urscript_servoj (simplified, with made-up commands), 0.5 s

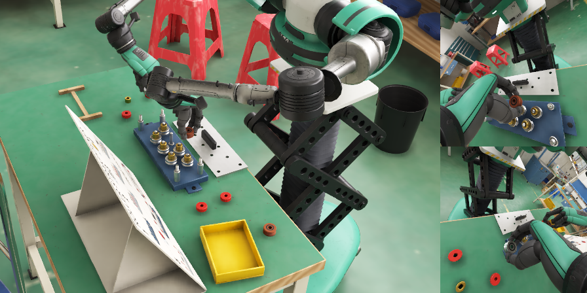R joints 84 52 -83 90 119 -88 -92, 446 -184 102, 0 0 -100, -61 79 0, 22, tips 15 27 124, 24 66 125, 7 63 125, -10 43 56, -22 42 51. L joints 99 28 -102 82 130 -84 -101, 435 49 110, 0 0 -100, 86 52 0, 23, tips 16 -26 124, 24 -64 125, 6 -65 125, -10 -42 56, -22 -41 51. Torso joints 245. Base. Camera 997 1161 1053, -40 -67 -62, -88 48 5
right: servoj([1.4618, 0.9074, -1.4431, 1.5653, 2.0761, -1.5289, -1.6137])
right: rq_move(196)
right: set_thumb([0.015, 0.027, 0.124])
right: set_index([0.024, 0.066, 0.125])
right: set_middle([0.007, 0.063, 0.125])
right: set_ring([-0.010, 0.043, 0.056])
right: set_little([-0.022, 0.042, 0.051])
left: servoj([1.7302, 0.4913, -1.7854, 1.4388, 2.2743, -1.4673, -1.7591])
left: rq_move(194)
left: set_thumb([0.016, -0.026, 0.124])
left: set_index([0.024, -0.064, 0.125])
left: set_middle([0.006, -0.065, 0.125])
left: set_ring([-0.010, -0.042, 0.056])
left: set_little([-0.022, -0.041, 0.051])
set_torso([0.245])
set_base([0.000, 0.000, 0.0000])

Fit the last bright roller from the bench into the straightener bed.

right: servoj([1.5073, 0.6891, -1.4723, 1.4627, 2.0673, -1.6622, -1.7557])
right: rq_move(234)
right: set_thumb([0.016, 0.038, 0.121])
right: set_index([0.023, 0.060, 0.123])
right: set_middle([0.006, 0.058, 0.123])
right: set_ring([-0.010, 0.044, 0.055])
left: servoj([1.7680, 0.7710, -1.8286, 1.6648, 2.2684, -1.2621, -1.5105])
left: rq_move(234)
left: set_thumb([0.017, -0.038, 0.122])
left: set_index([0.023, -0.058, 0.124])
left: set_middle([0.006, -0.060, 0.123])
left: set_ring([-0.010, -0.042, 0.057])
left: set_little([-0.021, -0.041, 0.052])
set_torso([0.246])
